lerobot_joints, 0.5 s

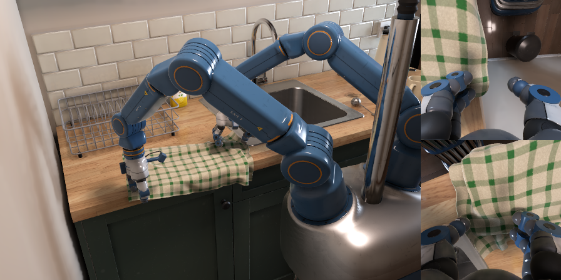R joints -45 61 -12 77 -6 54 -27, 459 167 962, 1 2 -100, 36 93 3, 62, tips 0 -43 116, 15 41 118, -15 42 117. L joints 47 26 4 96 -26 49 -27, 344 525 937, -7 0 -100, -100 0 7, 51, tips 0 37 116, 16 -36 118, -15 -36 118. Torso joints 192. Camera -603 672 1604, 81 -33 -48, -39 -92 -5
{"right_j1.pos": -45.3, "right_j2.pos": 60.7, "right_j3.pos": -11.9, "right_j4.pos": 76.9, "right_j5.pos": -5.7, "right_j6.pos": 54.3, "right_j7.pos": -26.6, "right_grip.pos": 54, "right_thumb_x.pos": 0.0, "right_thumb_y.pos": -42.8, "right_thumb_z.pos": 116.0, "right_index_x.pos": 15.2, "right_index_y.pos": 41.3, "right_index_z.pos": 117.8, "right_middle_x.pos": -15.4, "right_middle_y.pos": 42.0, "right_middle_z.pos": 117.4, "left_j1.pos": 47.2, "left_j2.pos": 26.4, "left_j3.pos": 4.2, "left_j4.pos": 96.3, "left_j5.pos": -25.8, "left_j6.pos": 49.0, "left_j7.pos": -27.2, "left_grip.pos": 44, "left_thumb_x.pos": 0.0, "left_thumb_y.pos": 36.9, "left_thumb_z.pos": 115.9, "left_index_x.pos": 15.6, "left_index_y.pos": -36.3, "left_index_z.pos": 117.7, "left_middle_x.pos": -15.2, "left_middle_y.pos": -36.2, "left_middle_z.pos": 117.9, "t1.pos": 192.4}

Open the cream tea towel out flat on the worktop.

{"right_j1.pos": -44.0, "right_j2.pos": 62.9, "right_j3.pos": -11.1, "right_j4.pos": 77.7, "right_j5.pos": -6.3, "right_j6.pos": 51.3, "right_j7.pos": -28.4, "right_grip.pos": 54, "right_thumb_x.pos": 0.0, "right_thumb_y.pos": -43.7, "right_thumb_z.pos": 116.5, "right_index_x.pos": 15.0, "right_index_y.pos": 41.5, "right_index_z.pos": 117.8, "right_middle_x.pos": -15.6, "right_middle_y.pos": 41.3, "right_middle_z.pos": 117.9, "left_j1.pos": 47.6, "left_j2.pos": 26.0, "left_j3.pos": 4.1, "left_j4.pos": 97.0, "left_j5.pos": -25.7, "left_j6.pos": 48.6, "left_j7.pos": -27.6, "left_grip.pos": 44, "left_thumb_x.pos": 0.0, "left_thumb_y.pos": 37.0, "left_thumb_z.pos": 115.8, "left_index_x.pos": 16.1, "left_index_y.pos": -36.9, "left_index_z.pos": 117.2, "left_middle_x.pos": -15.2, "left_middle_y.pos": -36.4, "left_middle_z.pos": 118.0, "t1.pos": 192.4}
